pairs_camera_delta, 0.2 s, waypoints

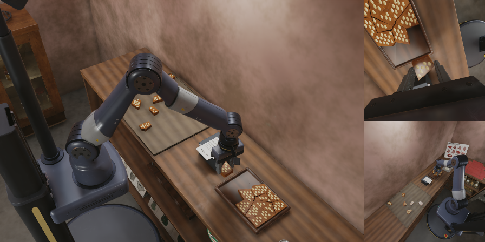R 162 174 1264, 0 72 69, -88 33 -34, 47. Base. Camera 1130, 0 -72 -69

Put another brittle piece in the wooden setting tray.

position x=+25 y=+29 z=-17 rotation rx=+0.0 ry=+2.5 rz=+2.5 grip=-5 | base forward=+0 left=+0 turn_left=+0.0
